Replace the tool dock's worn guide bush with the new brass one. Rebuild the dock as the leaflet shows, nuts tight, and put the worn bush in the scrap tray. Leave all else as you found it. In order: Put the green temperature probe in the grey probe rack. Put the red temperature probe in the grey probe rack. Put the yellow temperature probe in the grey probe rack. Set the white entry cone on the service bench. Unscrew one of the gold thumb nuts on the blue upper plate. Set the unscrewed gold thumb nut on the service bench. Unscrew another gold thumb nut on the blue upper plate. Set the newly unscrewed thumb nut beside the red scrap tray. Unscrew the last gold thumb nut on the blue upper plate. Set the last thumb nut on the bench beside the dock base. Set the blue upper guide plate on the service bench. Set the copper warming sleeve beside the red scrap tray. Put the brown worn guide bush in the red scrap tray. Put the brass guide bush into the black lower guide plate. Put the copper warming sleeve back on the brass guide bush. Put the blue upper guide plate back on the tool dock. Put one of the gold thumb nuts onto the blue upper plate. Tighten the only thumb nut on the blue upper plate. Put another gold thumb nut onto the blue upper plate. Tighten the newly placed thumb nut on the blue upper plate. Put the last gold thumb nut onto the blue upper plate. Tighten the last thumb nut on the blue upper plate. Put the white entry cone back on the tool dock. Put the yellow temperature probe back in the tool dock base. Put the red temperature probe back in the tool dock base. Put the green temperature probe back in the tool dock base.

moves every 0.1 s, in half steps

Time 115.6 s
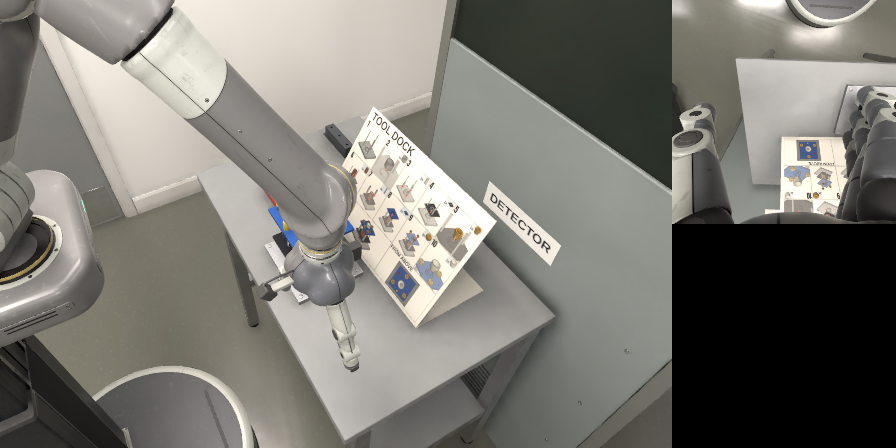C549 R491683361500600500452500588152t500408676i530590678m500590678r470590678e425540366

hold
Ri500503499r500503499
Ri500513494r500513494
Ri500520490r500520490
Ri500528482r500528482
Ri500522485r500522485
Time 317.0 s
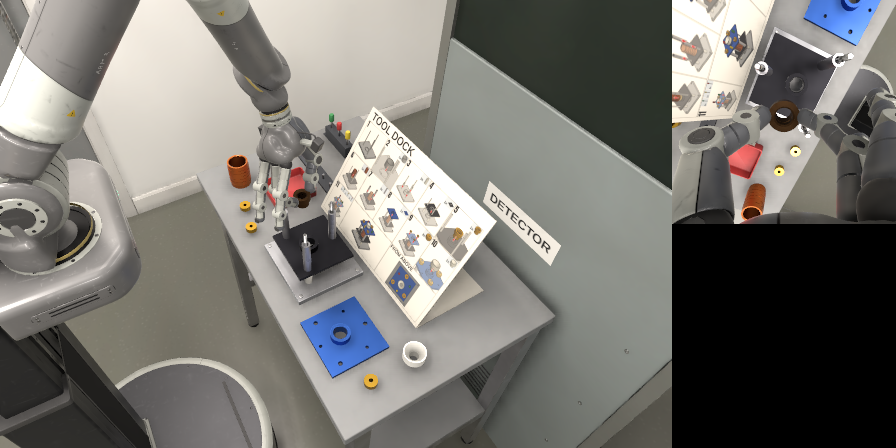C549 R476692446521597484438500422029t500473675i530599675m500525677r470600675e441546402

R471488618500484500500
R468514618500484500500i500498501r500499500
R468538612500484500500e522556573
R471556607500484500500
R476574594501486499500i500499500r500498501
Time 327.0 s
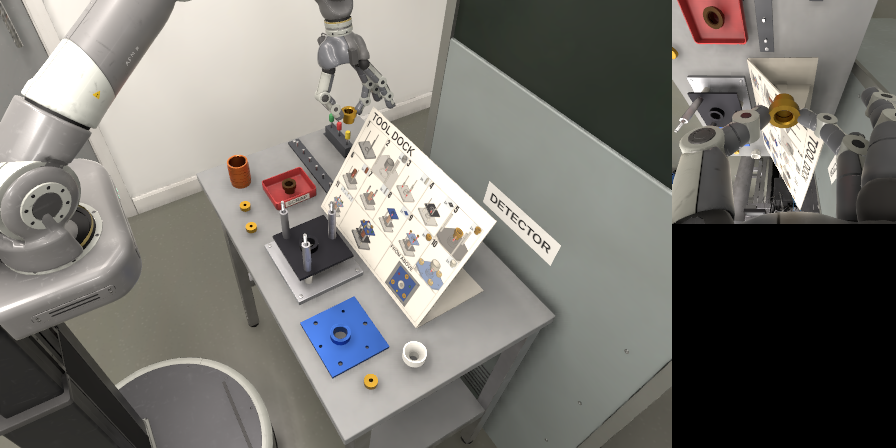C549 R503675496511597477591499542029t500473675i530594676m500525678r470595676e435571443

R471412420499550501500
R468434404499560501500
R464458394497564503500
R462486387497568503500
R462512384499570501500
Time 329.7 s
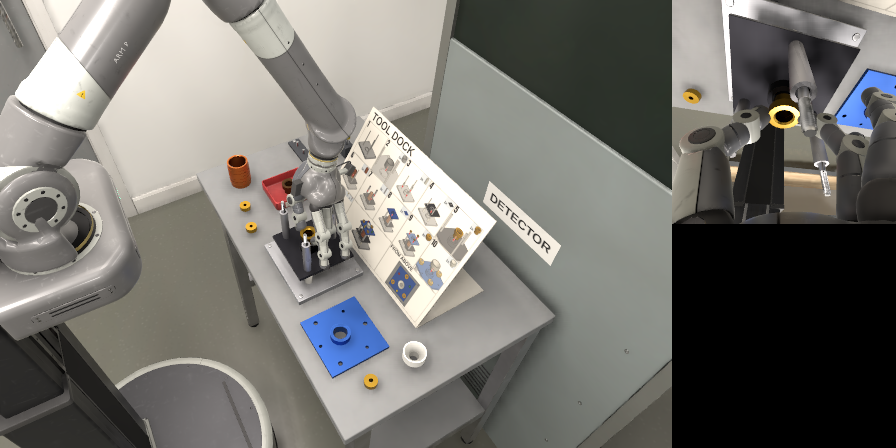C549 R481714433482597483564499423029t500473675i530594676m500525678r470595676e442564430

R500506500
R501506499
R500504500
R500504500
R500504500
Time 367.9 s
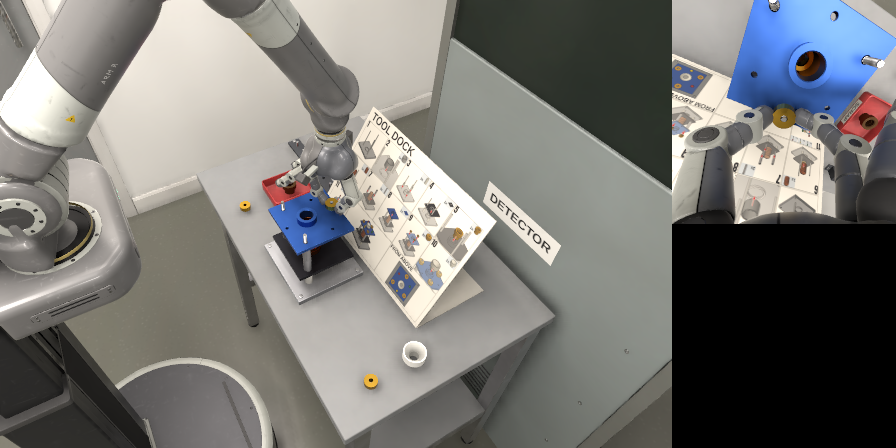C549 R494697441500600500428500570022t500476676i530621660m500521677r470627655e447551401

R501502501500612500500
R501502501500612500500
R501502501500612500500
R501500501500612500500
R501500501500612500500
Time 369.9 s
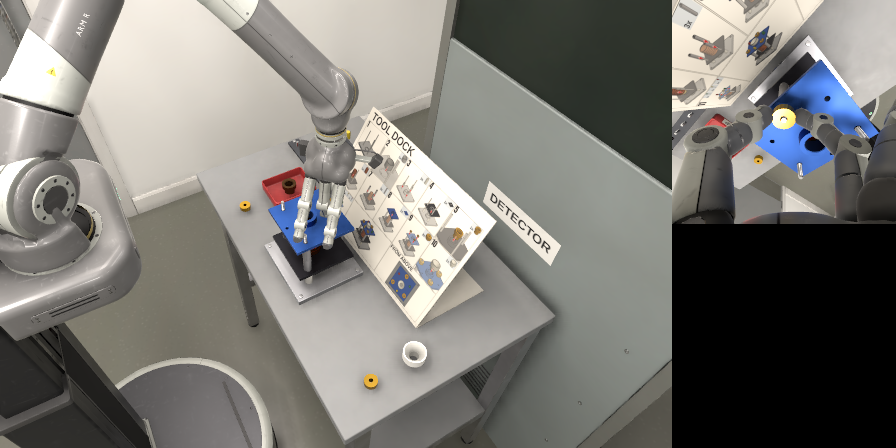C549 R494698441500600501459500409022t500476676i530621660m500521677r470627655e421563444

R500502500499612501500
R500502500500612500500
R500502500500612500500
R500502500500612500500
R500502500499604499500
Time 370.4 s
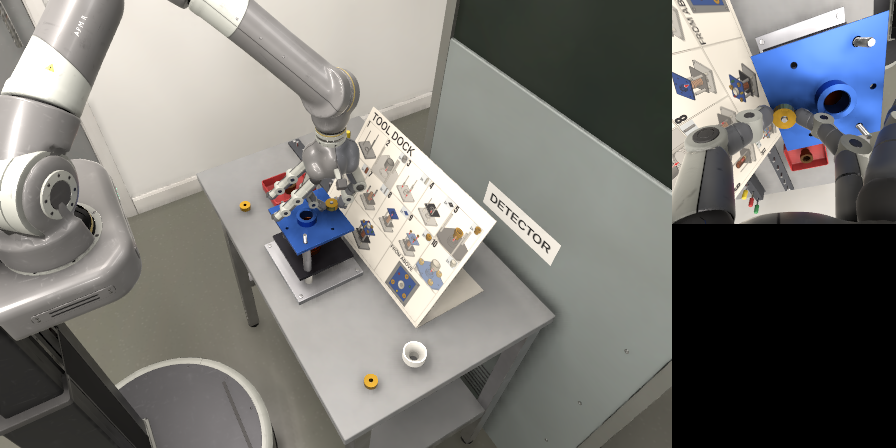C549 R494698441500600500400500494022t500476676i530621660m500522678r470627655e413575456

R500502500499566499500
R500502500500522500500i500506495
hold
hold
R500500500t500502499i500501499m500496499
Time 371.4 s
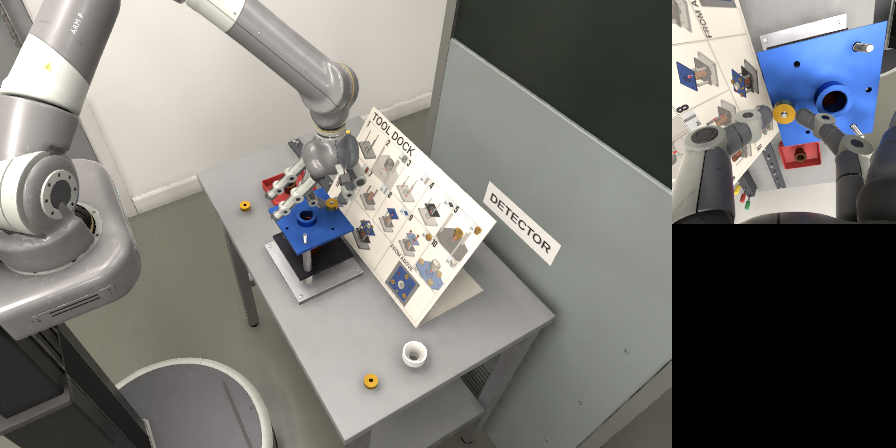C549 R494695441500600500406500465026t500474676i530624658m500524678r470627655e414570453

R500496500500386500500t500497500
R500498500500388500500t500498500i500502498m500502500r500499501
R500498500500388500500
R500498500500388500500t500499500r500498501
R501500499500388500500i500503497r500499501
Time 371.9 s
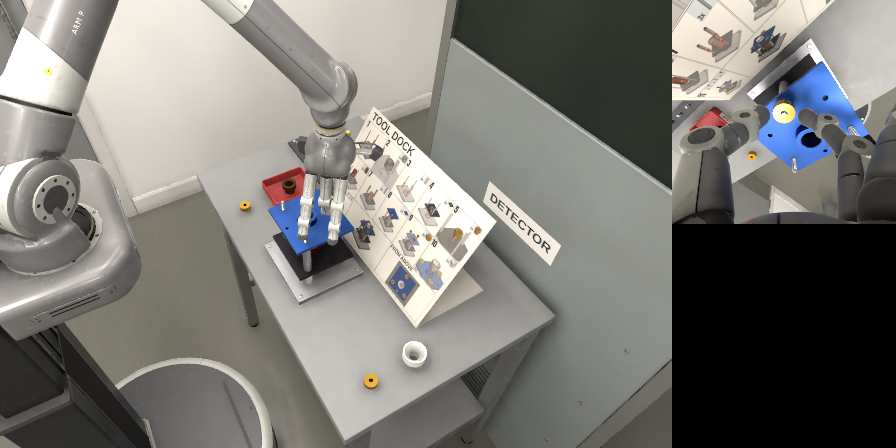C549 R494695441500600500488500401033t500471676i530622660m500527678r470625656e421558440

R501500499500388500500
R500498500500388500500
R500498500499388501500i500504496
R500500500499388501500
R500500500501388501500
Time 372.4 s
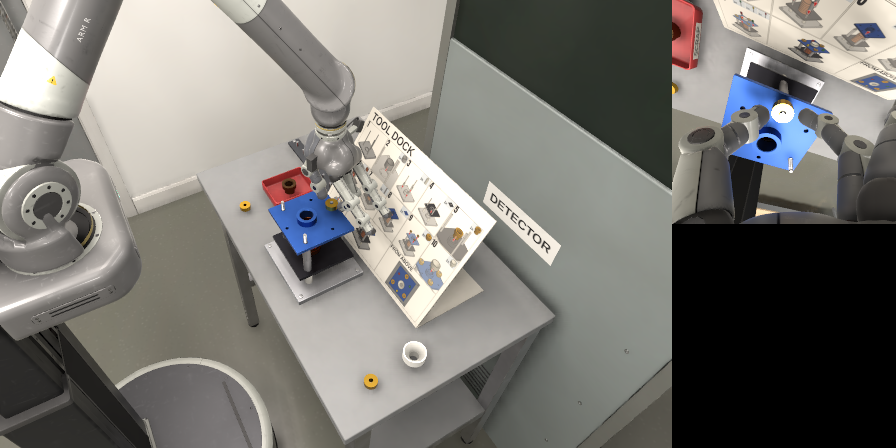C549 R494695441500600499583499444033t500471676i530622660m500527678r470625656e429552428

R500500500501388501500i500503497
R500498500500388500500
R500500500500388500500
R500500500500388500500
R500500500500388500500i500503497
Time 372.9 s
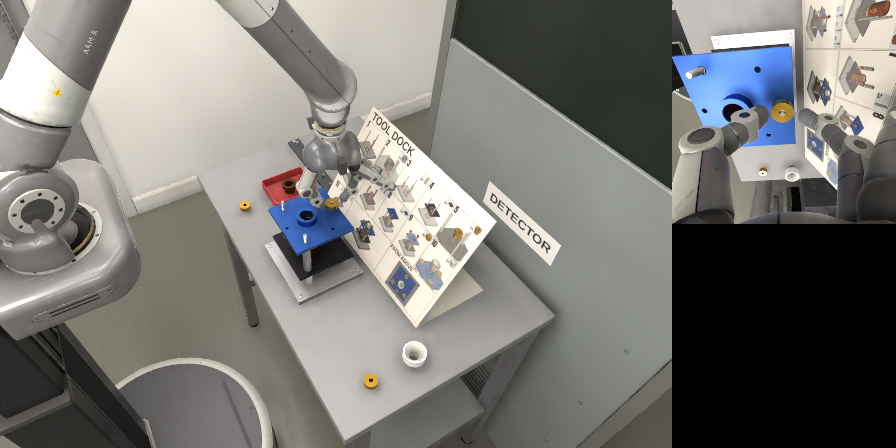C549 R494695441501600500588500548033t500471676i530621660m500527678r470625657e436549416

R499500499499388501500
R499500499499388501500e519498471
R500500500501388501500i500503497
R500500500501390501500
R500500500500388500500
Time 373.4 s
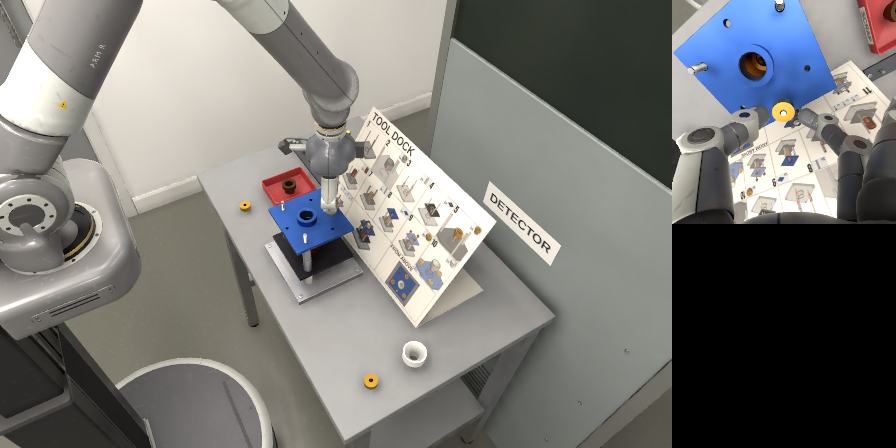C549 R494695441500600500499500600033t500471676i530619662m500527678r470625657e442549407

R500500500500386500500i500503497
R499500499500388500500
R499500499500388500500i500503497
R500502500500388500500i500507494
R500506500500388500500
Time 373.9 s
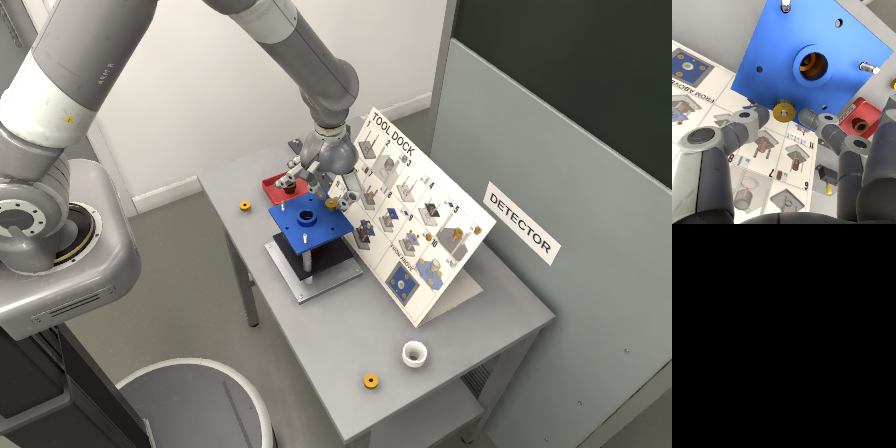C549 R494695441500600500410500544033t500471676i530618663m500527678r470625657e448550397

R500510500500388500500e523514475
R500512500500388500500e523516475
R500512500500396500500e523516475
R501508499500438500500
R500504500500480500500
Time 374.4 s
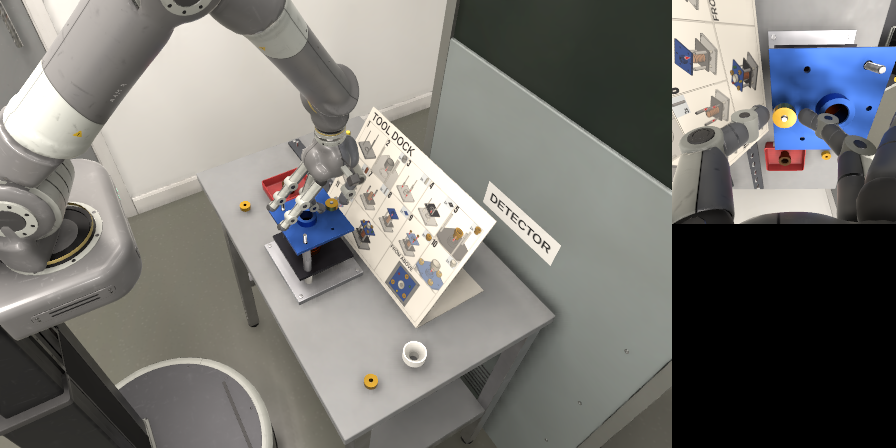C549 R494697441500600500411500455033t500471676i530625657m500527678r470625657e453554390

hold
hold
hold
Rm500502501
Rt500505500m500496500
hold
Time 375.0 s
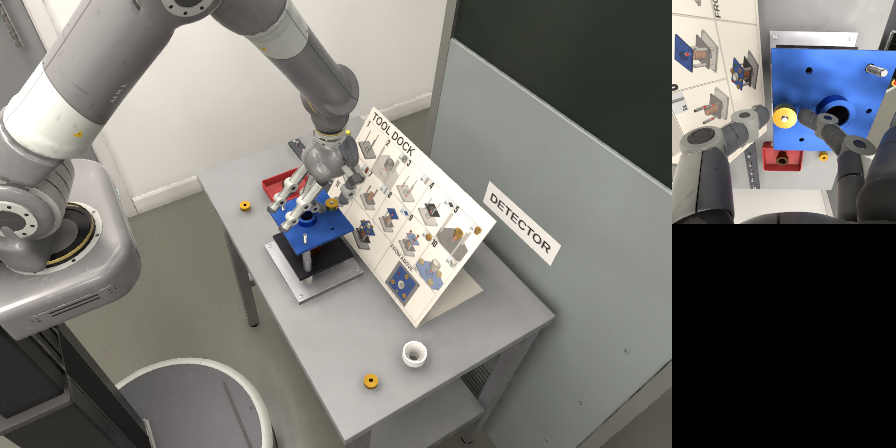C549 R494698441500600500411500454031t500471676i530625657m500526678r470625657e454554390

Rt500503499m500496499r500499501
Rt500513496i500497503m500480493r500497503
Rt500518493i500493506m500473489r500492506
Rt500518493i500491508m500473488r500491508
Rt500515494i500492507m500476490r500492506
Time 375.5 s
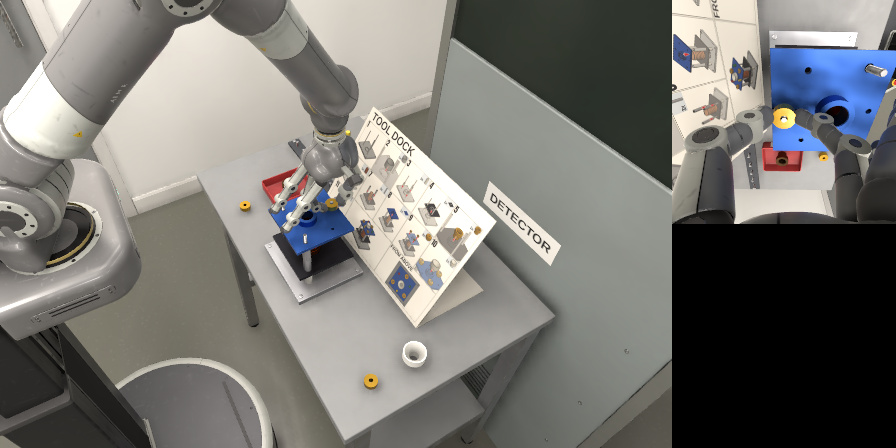C549 R494698441500600500411500454020t500477675i530619662m500521677r470618662e454554390

Rt500513495i500492506m500479491r500492506
Rt500511496i500492506m500481493r500492506
Ri500494504m500482493r500492505
Rt500510497i500495504r500492505
Ri500511491r500514489
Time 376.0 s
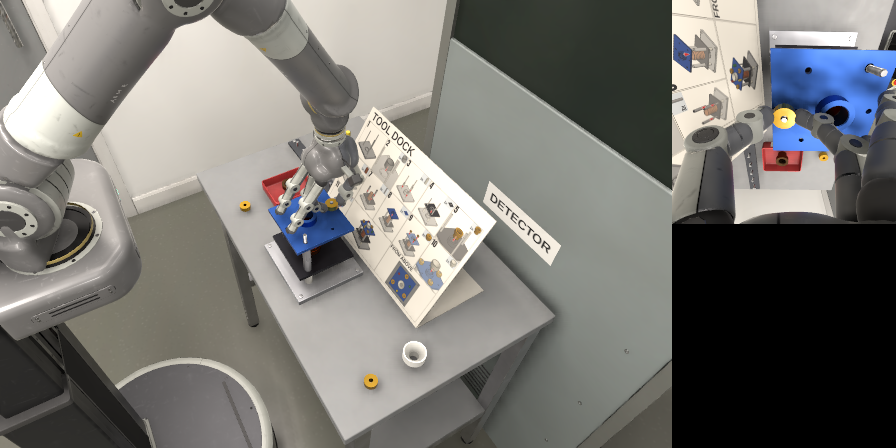C549 R494698441500600500411500454020t500477675i530608670m500521677r470607671e454554390

Rr500518486
Ri500513490r500517487
Rt500511496i500510491r500509492
hold
Rr500501499
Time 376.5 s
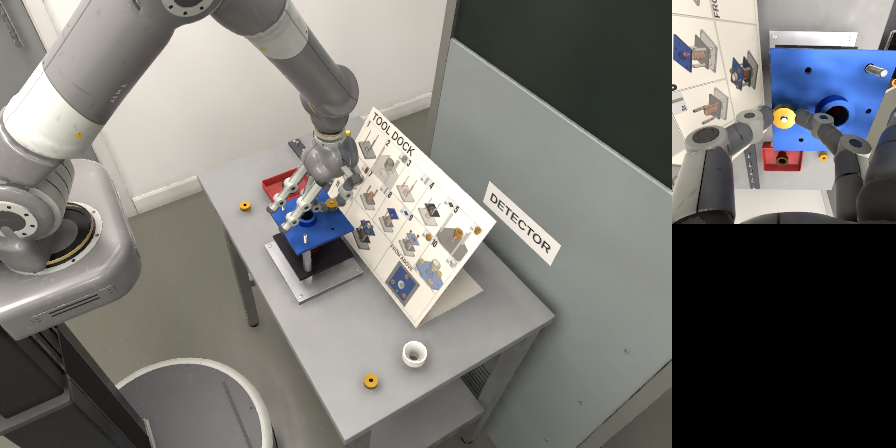C549 R494698441500600500411500454021t500477675i530623658m500521677r470625657e454554390

Ri500504496r500502498
hold
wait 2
R500498500500548500500
R500498500500598500500
R500498500500614500500
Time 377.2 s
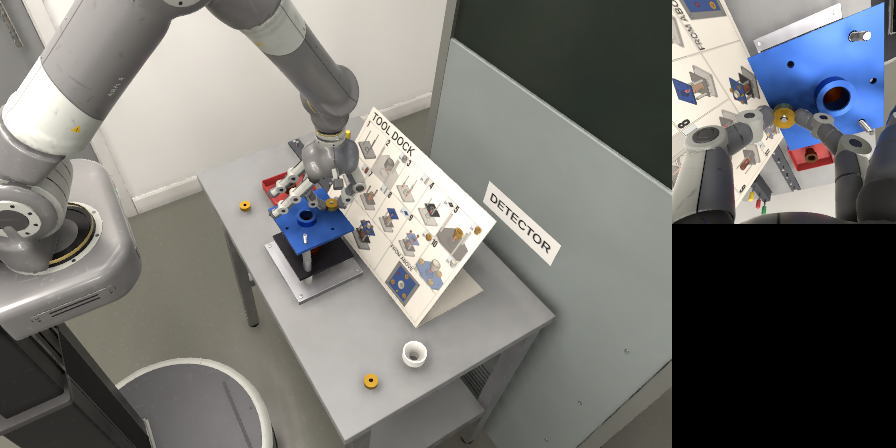C549 R494698441500600500400500500021t500477675i530623658m500521677r470624657e452553393

R501498501500612500500
R501498501500612500500
R501498501500614500500
R501498501500614500500
R501498501500612500500
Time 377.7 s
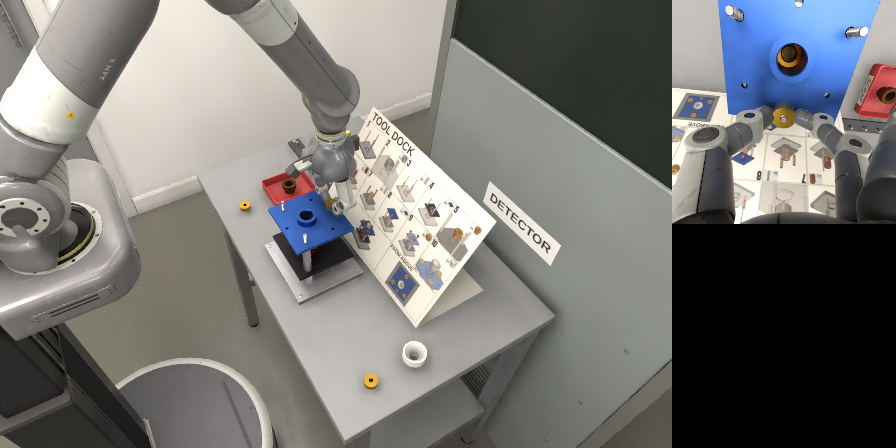C549 R494698441500600500454500589021t500477675i530623658m500521677r470624657e447551402

R501498501500612500500e473496542
R503498500499614499500
R501498501499612499500
R503498500500612500500
R501500499500612500500
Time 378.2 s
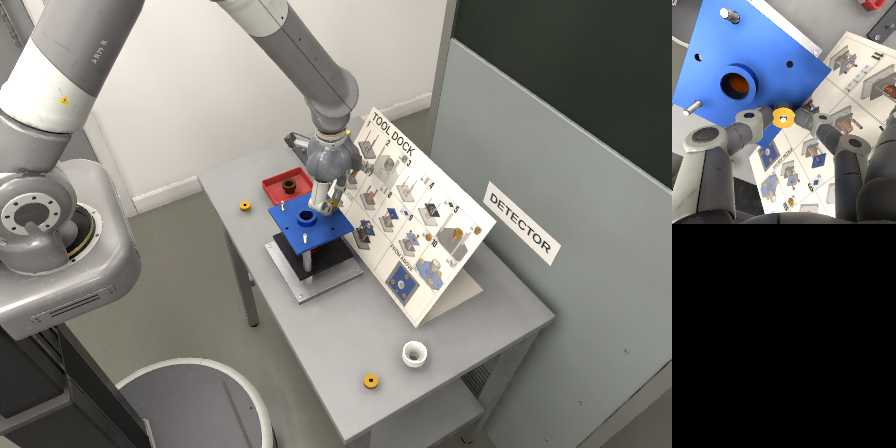C549 R494698441500600500557500582021t500476675i530623658m500520677r470624657e440551413

R501500499500612500500
R501498499500614500500
R501498499499614499500
R501500499499612499500
R501500499500612500500
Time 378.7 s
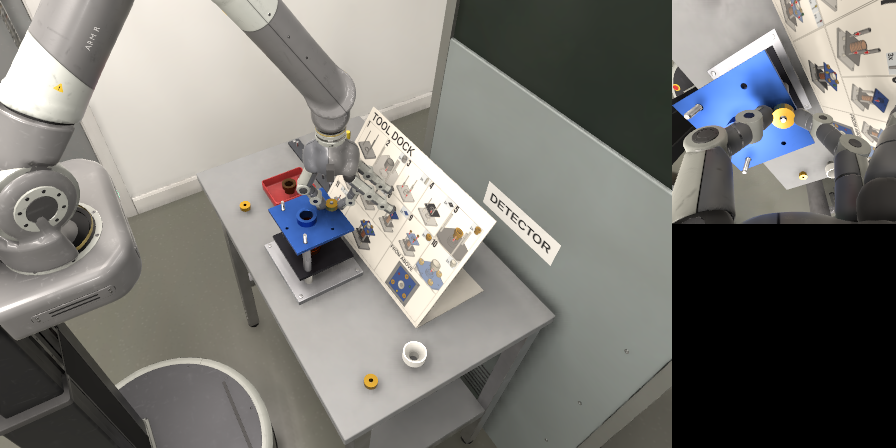C549 R494698441500600500599500487021t500476675i530623658m500520677r470625657e434552423

R501498499500612500500
R500500500500612500500
R500500500499612499500
R500498500499612499500e466522551
R500500500500614500500
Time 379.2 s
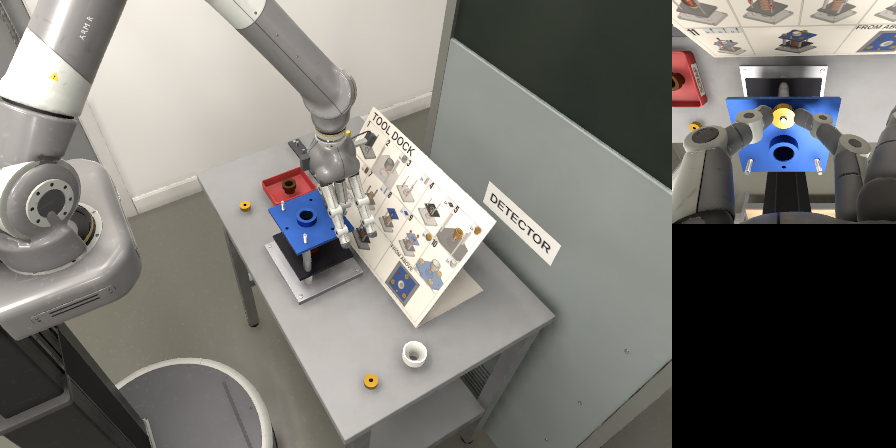C549 R494698441500600500534500406021t500476675i530623658m500520677r470625657e426557435

R500500500500614500500
R500498500500612500500
R500498500500612500500
R500500500500612500500
R500500500499612501500
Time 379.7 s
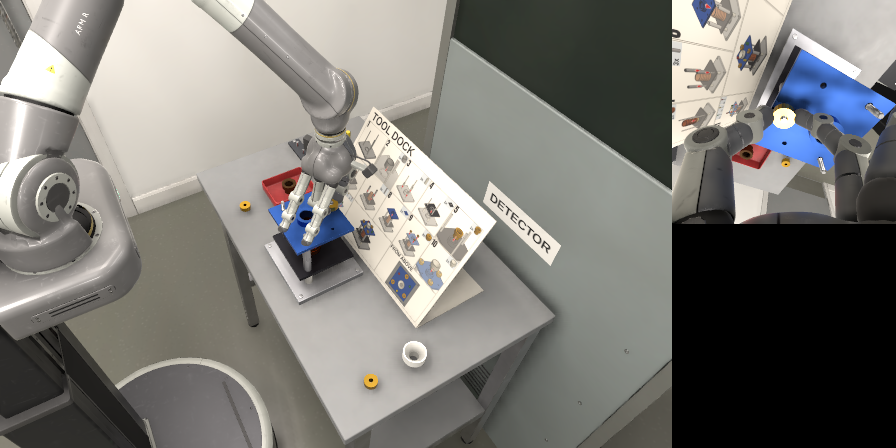C549 R494698441500600500432500426021t500477675i530623658m500521677r470625657e418565448

R500500500499612501500
R500500500499614499500
R500500500499614499500
R500500500500604500500
R500498500500564500500
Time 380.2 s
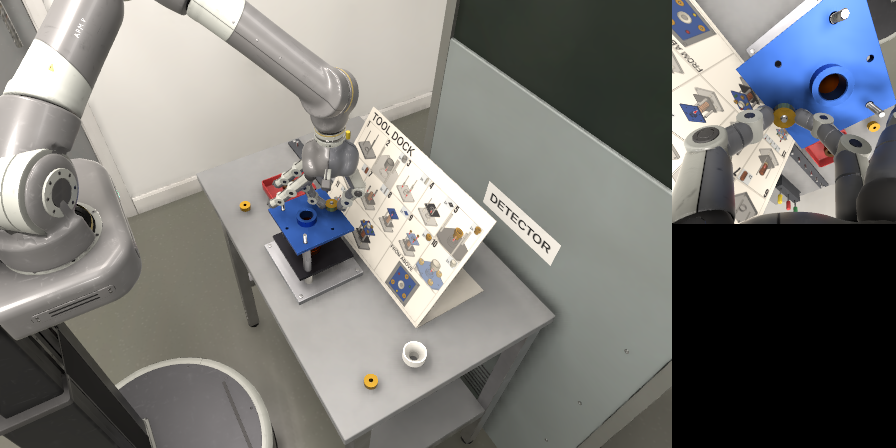C549 R494698441500600500401500513021t500477675i530623658m500521677r470625657e411579459

hold
hold
hold
Rt500505498i500502498m500491497r500501499
R500496500501492501500t500499500i500501500m500499500r500501500
R500490500501452501500t500498500m500501500
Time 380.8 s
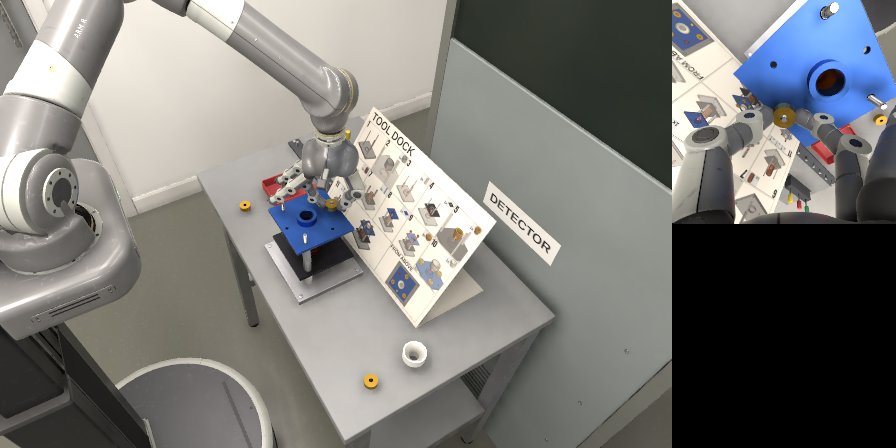C549 R494698441500600500402500521022t500476675i530623659m500522678r470624657e410580460

R500484500500408500500t500497500i500501499m500502500
R500486497500388500500t500497500i500499501m500503499
R499492496499386501500i500501500
R500496497499386501500t500498500i500499501
R500498500500388500500t500498500i500501499m500502500
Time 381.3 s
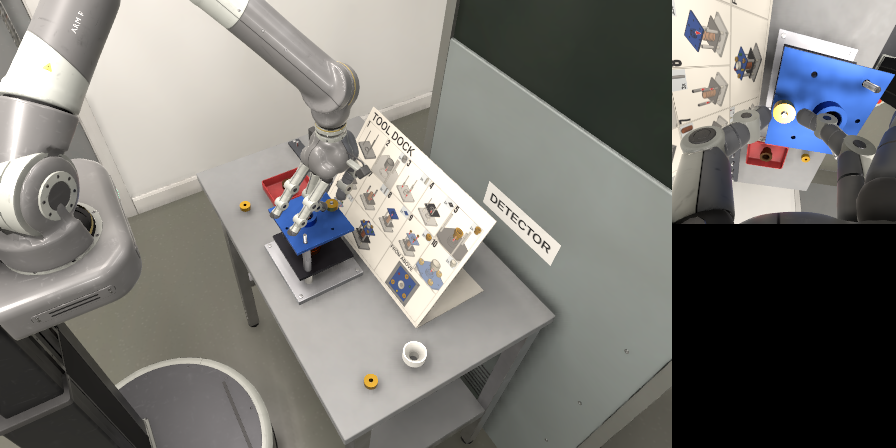C549 R494695441500600500430500428029t500473675i530624658m500525677r470625657e416565449

R500500500500388500500m500502501
R499500499500388500500t500498501
R500500500500388500500
R501498499500388500500i500503497
R501498499500388500500
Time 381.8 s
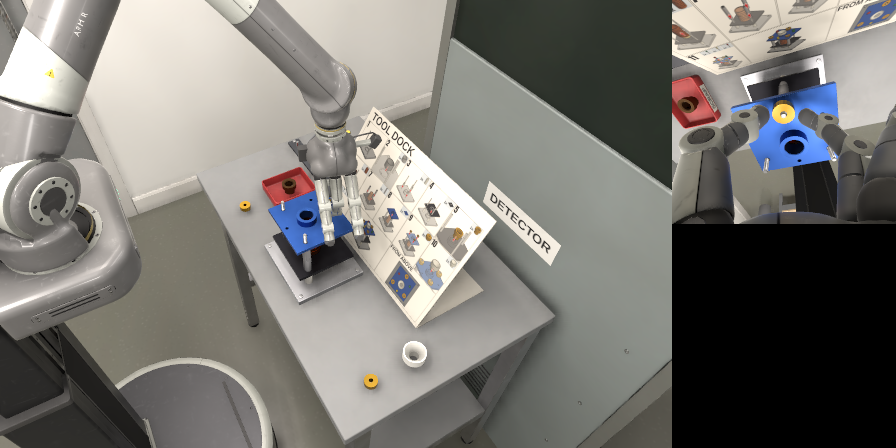C549 R494695441500600500531499405033t500471676i530622659m500527678r470625657e424556436

R500500500501388501500
R500500500501388501500
R500498500500388500500
R500498500500388500500i500504496
R500500500500388500500e521492467
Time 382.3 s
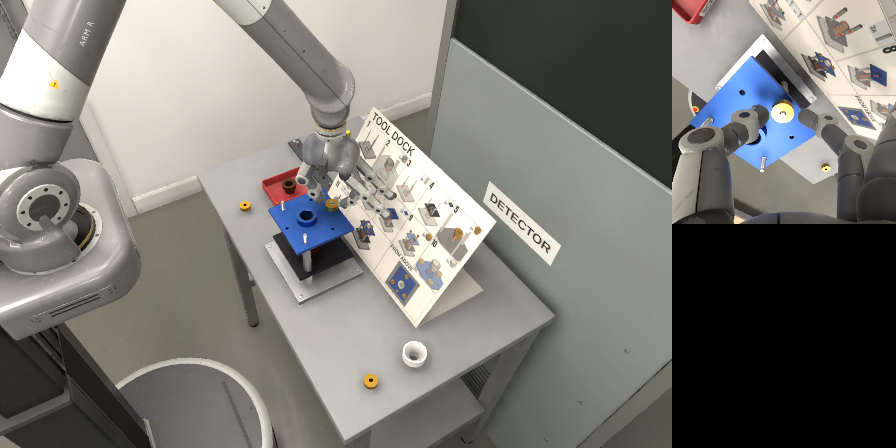C549 R494695441500600500599500484033t500470676i530622659m500527678r470625657e432551423

R500500500500388500500
R499500501499388501500
R500500500499388501500
R499500499501388501500
R499500499501388501500
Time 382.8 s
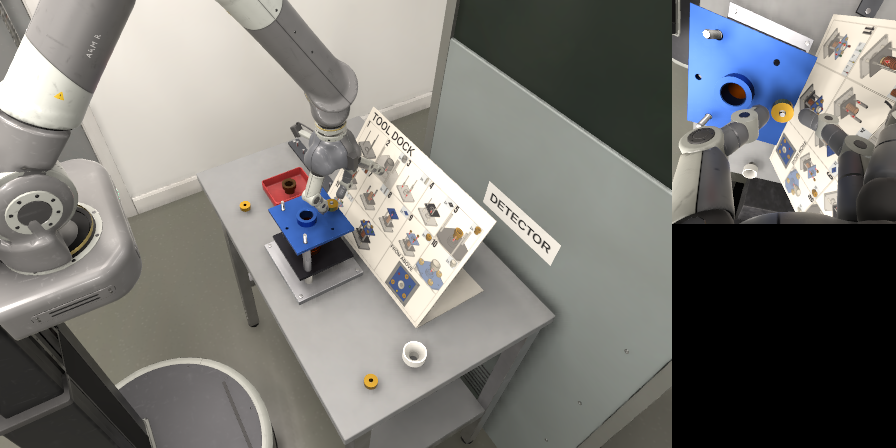C549 R494695441500600500559500581033t500470676i530622659m500527678r470625657e438549414

R499500499500388500500
R500500500500388500500
R500500500500388500500
R501500499500388500500
R500500500500388500500
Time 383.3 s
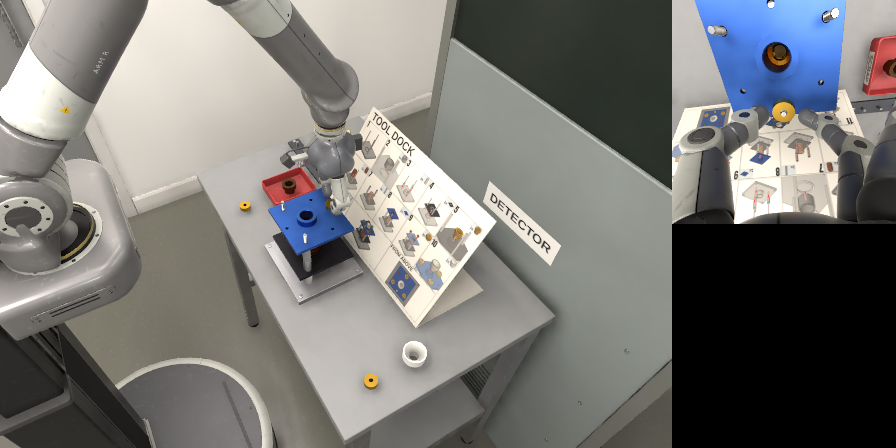C549 R494695441500600500456500590033t500470676i530622659m500527678r470625657e444549403

R500500500500388500500
R499500499500388500500e518506472
R499506499500390500500
R500512500500390500500
R501514499499388501500
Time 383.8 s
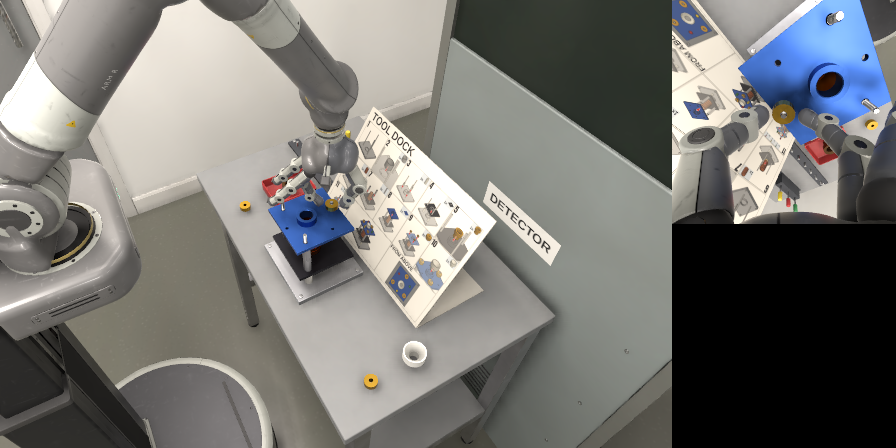C549 R494696441500600500400500503033t500470676i530622659m500527678r470625657e450551395

R501512499500396500500
R500506500500436500500
R499502501500478500500
hold
Rm500502501
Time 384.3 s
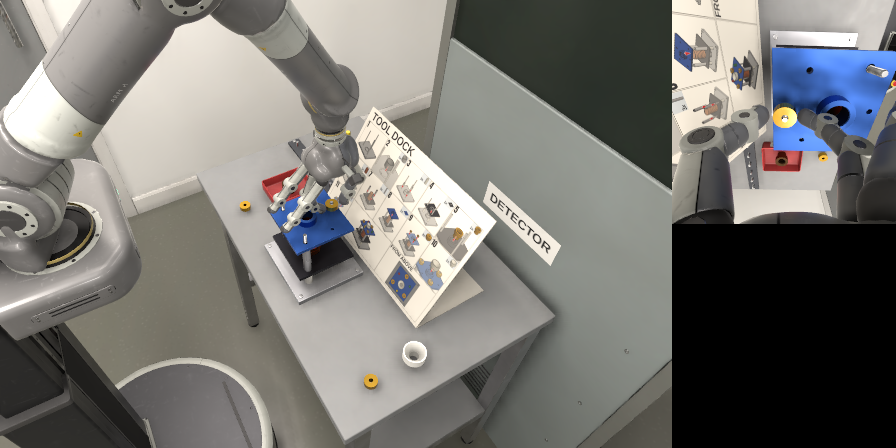C549 R494698441500600500412500453032t500470676i530622659m500526678r470625657e454554391

Rt500505500i500503498m500497501
Rm500496501
Rt500504499i500502498m500495499r500499501
Rt500514495i500497503m500480492r500495504
Rt500502500i500501499m500498500r500499500
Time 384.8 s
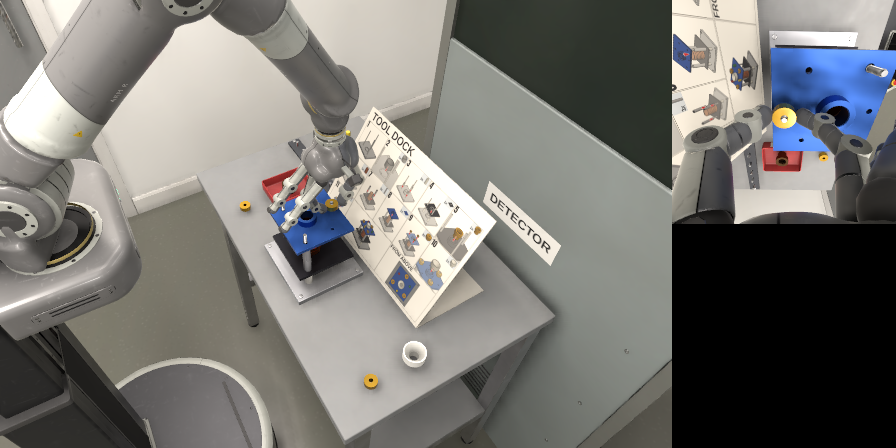C549 R494698441500600500411500454023t500475675i530624657m500522678r470624658e454554391

Rt500502499i500499500m500496499r500499500
Rt500505498i500498502m500490497r500497502
Rt500510497i500492506m500483494r500495504
Rt500509497m500485494r500493506
Ri500505495m500485495r500506496
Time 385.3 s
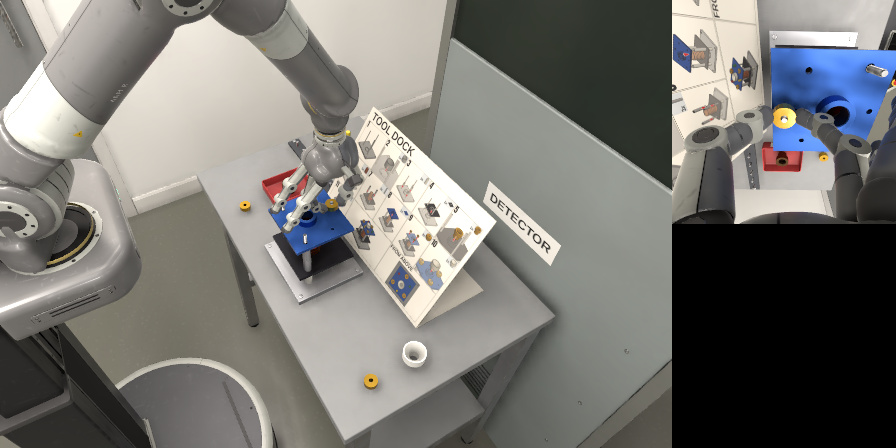C549 R494698441500600500411500454021t500477675i530617663m500522678r470618662e454554391

hold
hold
Rr500502498
Ri500501499
hold
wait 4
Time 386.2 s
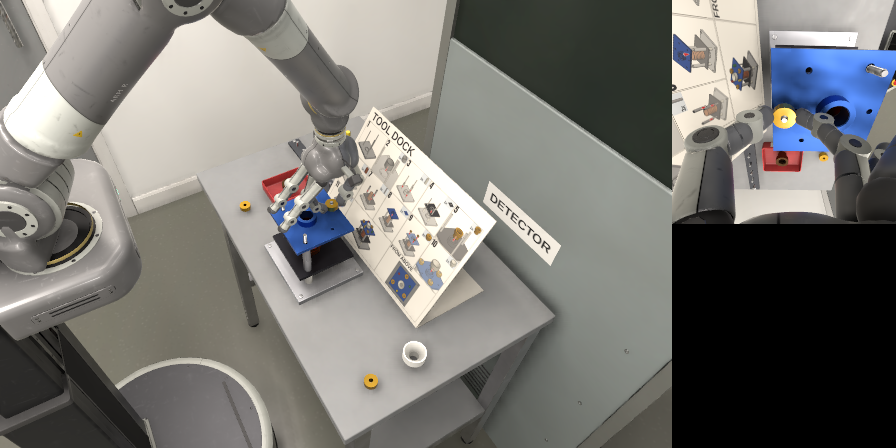C549 R494698441500600500411500454021t500477675i530626655m500522678r470624658e454554391

R500500500500548500500
R500500500500598500500
R500500500500614500500
R500500500500612500500
R500498500500614500500e476490539
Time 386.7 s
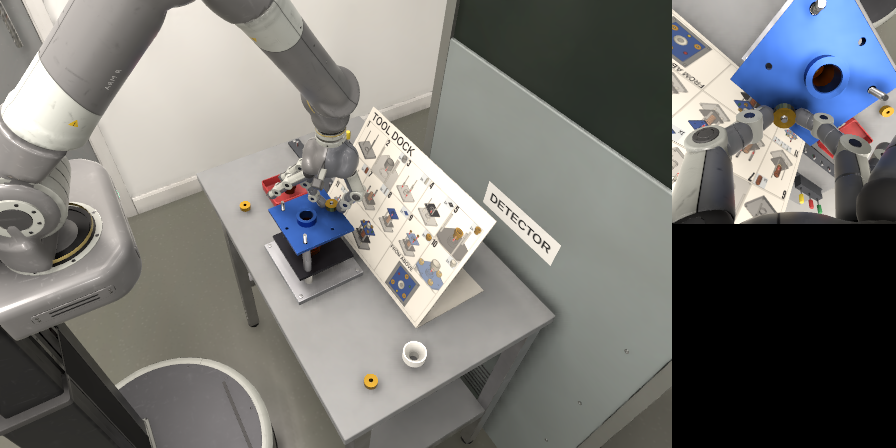C549 R494698441500600500409500542021t500477675i530626655m500521678r470624658e450552397

R501500501500614500500
R501500501500612500500
R501498501500612500500
R501500501499612499500
R501500501499612499500
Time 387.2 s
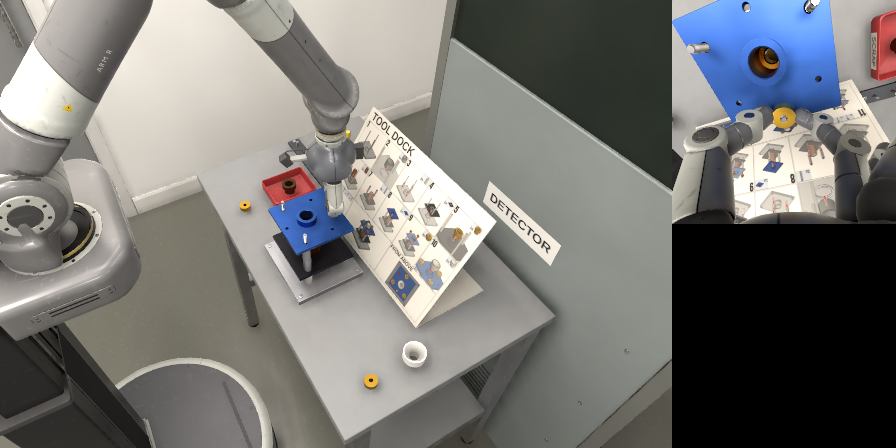C549 R494698441500600500496500600021t500476675i530626655m500521678r470624658e444551407

R501498501500612500500
R503500500500612500500
R501500499500612500500e473504542
R501500499500612500500
R501500499499614499500
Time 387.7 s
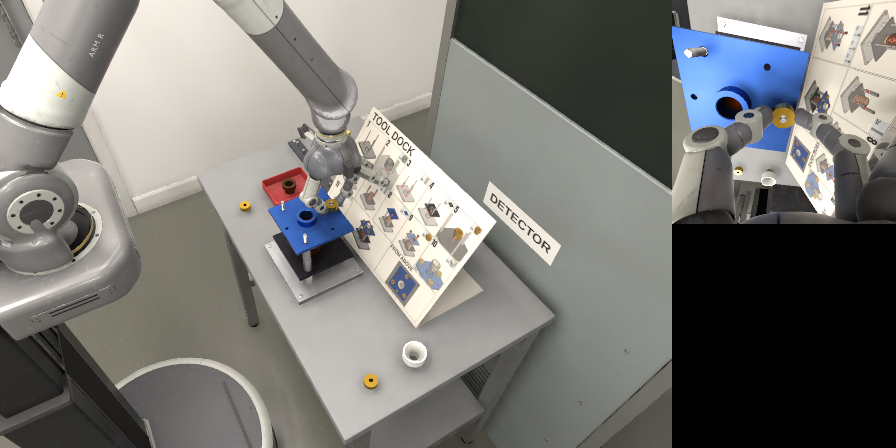C549 R494698441500600500587500550021t500476675i530626655m500520678r470624658e438552418

R501500499499614499500
R501500499500612500500
R500500500500612500500
R500500500500612500500
R500500500500612500500
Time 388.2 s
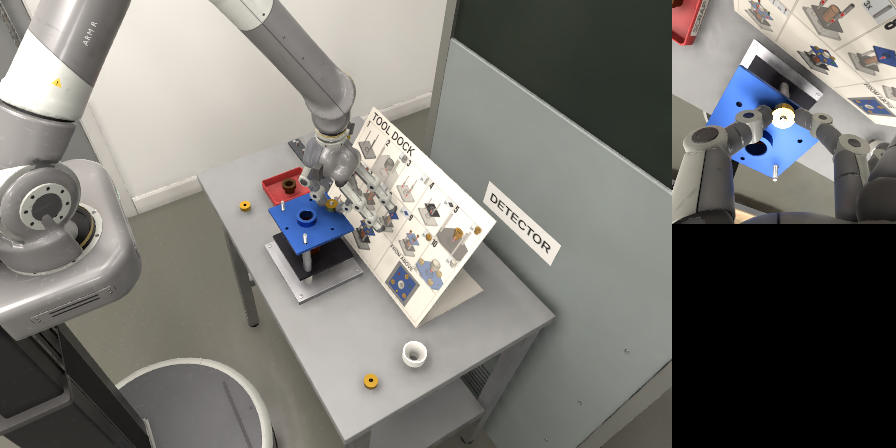C549 R494698441500600500584500446021t500476675i530626655m500520678r470624658e431554429

R500500500500612500500
R500500500499612499500
R500500500499612499500
R500500500500612500500e469532551
R500500500500612500500
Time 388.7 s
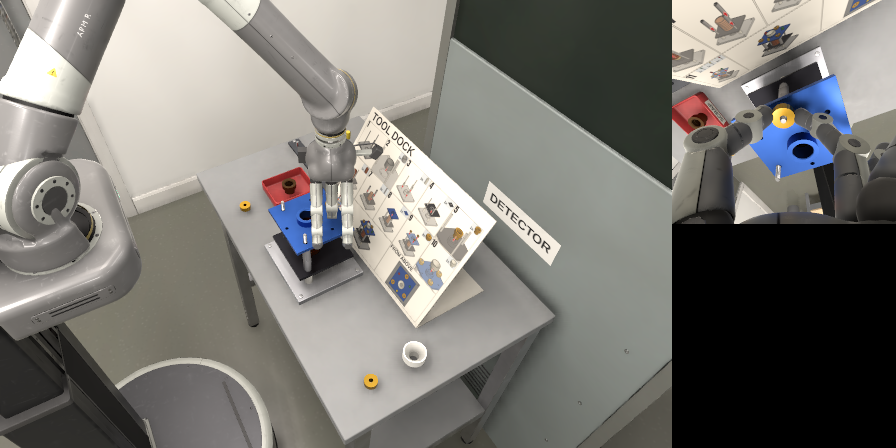C549 R494698441500600500502500400021t500476675i530626655m500521678r470624658e423561441

R500500500500612500500
R500500500500612500500
R500500500500612500500
R500500500500612500500
R500500500499614501500
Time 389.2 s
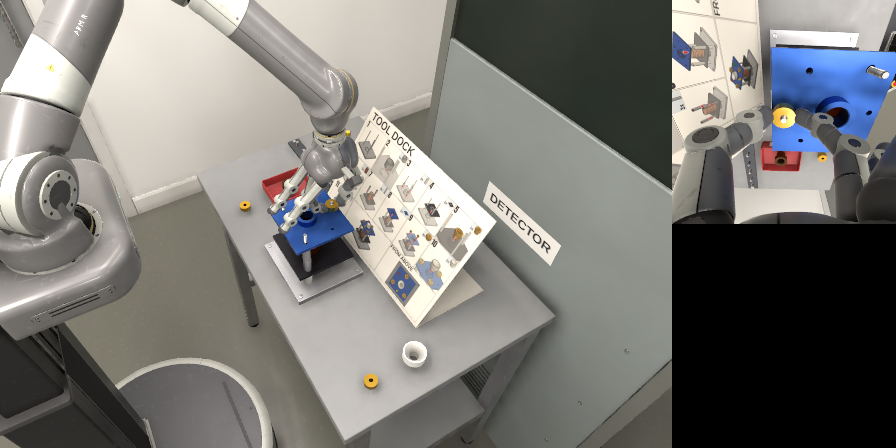C549 R494698441500600500407500462021t500476675i530626655m500521678r470624658e414572454

R501500501499612501500
R501500501500604500500
R500500500500564500500
R500500500500522500500
hold
